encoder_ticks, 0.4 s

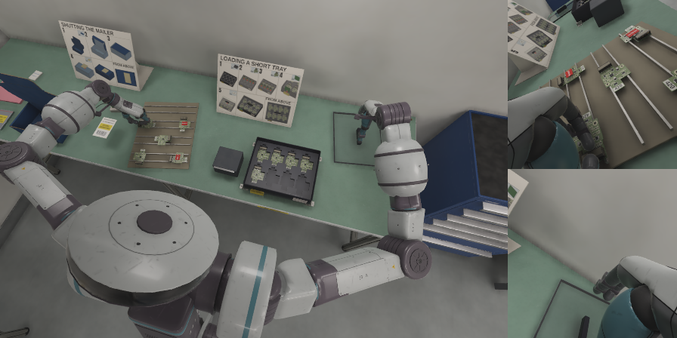R joints 81 63 -36 95 63 -78 21, 788 -484 238, 0 0 -100, 100 0 0, 119, tips 21 -14 152, 30 130 154, 6 130 155. L joints 109 73 -100 75 125 -66 -83, 677 589 28, -1 10 -99, -29 95 10, 0, tips 24 -43 133, 28 -71 136, 9 -54 81. Torso joints 455. Base. Camera 103 -201 1112, 39 11 -91, 25 -97 -1
2969,2764,1637,3132,2759,1158,2285,119,21,-14,152,30,130,154,6,130,155,3291,2876,912,2896,3465,1295,1101,0,24,-43,133,28,-71,136,9,-54,81,455,0,0,2048

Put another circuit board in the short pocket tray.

2971,2765,1638,3132,2760,1158,2285,119,21,-14,152,30,130,154,6,130,155,3358,2883,904,2916,3459,1227,1099,0,25,-47,131,28,-67,134,9,-54,81,454,0,0,2048
